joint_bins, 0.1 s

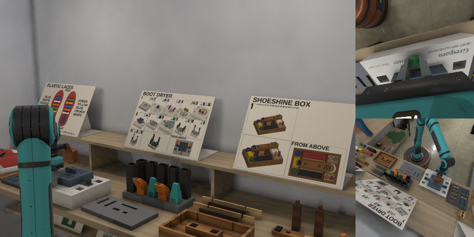R joints -29 7 102 0 71 49, 631 318 860, 0 0 -100, 33 94 0, 24. Camera -790 -626 1461, 95 25 -19, 26 -97 0

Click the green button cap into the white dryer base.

128 128 128 128 128 128 88
